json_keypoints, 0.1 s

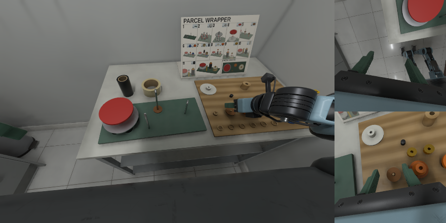R 485 -324 69, 63 1 -78, 1 -100 0, 58. L 339 328 241, 9 -4 -99, -38 -92 0, 80. Base. Head -5 54. Camera 204 -6 446, 58 -5 -81, -8 -100 0
{"right": {"points": [410.2, -324.9, 162.4, 485.0, -284.6, 69.1, 485.9, -362.7, 68.8]}, "left": {"points": [327.3, 332.3, 360.5, 319.6, 281.5, 241.1, 357.6, 374.0, 241.2]}, "base": [0.0, 0.0, 0.000], "head": [-0.080, 0.949]}

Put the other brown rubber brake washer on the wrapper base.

{"right": {"points": [409.2, -327.5, 148.2, 484.2, -287.2, 55.0, 485.0, -365.3, 54.7]}, "left": {"points": [327.5, 332.5, 360.4, 319.8, 281.7, 241.0, 357.8, 374.3, 241.1]}, "base": [0.0, 0.1, 0.000]}
